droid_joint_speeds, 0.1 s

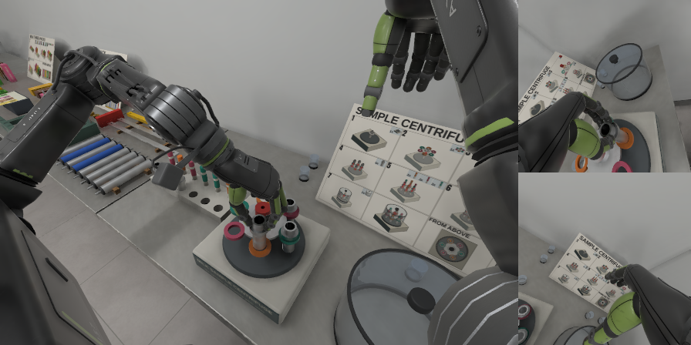R joints 131 34 -84 70 -89 99 -144, 520 -212 422, 0 0 -100, 100 0 0, 96, tips 15 -12 123, 21 106 124, 4 106 125, -13 107 122, -28 104 102. L joints 118 16 -90 109 91 -60 48, 371 -106 210, 1 -3 -100, -60 80 -3, 17, tips 15 -31 124, 23 -62 125, 6 -62 125, -10 -43 56, -22 -41 51. Torso joints 330. Base. Camera 164 -307 550, 57 54 -62, 67 -74 -3

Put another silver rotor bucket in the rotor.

[0.00, 0.00, 0.00, 0.00, 0.00, 0.00, 0.00, 0.00, 0.000, 0.000, 0.000, 0.000, 0.000, 0.000, 0.000, 0.000, 0.000, 0.000, 0.000, 0.000, 0.000, 0.000, 0.000, -0.03, 0.01, -0.03, 0.04, -0.06, 0.03, 0.03, 0.98, 0.000, 0.000, 0.000, 0.000, 0.000, 0.000, 0.000, 0.000, 0.000, 0.000, 0.000, 0.000, 0.000, 0.000, 0.000, 0.000, 0.000, 0.000, 0.00]
